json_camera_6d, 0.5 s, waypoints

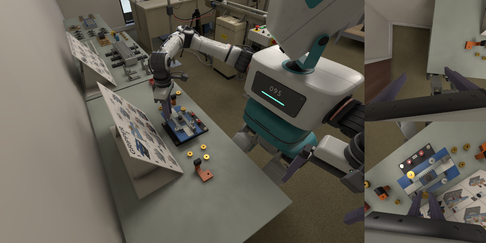R -65 -35 795, 5 68 73, -21 72 -66, 23. L 324 180 418, 5 68 73, -70 -50 51, 128. Base. Camera 651, -5 -68 -73
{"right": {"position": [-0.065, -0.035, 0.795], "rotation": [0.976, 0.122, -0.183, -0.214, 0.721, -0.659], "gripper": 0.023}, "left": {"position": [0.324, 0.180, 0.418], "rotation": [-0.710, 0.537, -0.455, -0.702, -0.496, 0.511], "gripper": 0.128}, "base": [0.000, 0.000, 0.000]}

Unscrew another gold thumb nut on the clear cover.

{"right": {"position": [-0.065, -0.037, 0.794], "rotation": [0.683, -0.557, 0.472, 0.729, 0.476, -0.492], "gripper": 0.000}, "left": {"position": [0.325, 0.180, 0.418], "rotation": [-0.710, 0.537, -0.455, -0.702, -0.496, 0.511], "gripper": 0.128}, "base": [0.000, 0.000, 0.000]}
